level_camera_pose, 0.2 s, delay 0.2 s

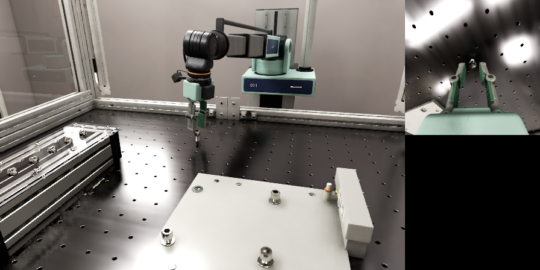R -25 303 817, -8 99 7, 69 0 73, 30. Base. Camera 356, -1 38 92, 100 3 0
R494576454492599507569500573030 B500500500

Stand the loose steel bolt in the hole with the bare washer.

R494580454492599507569500573030
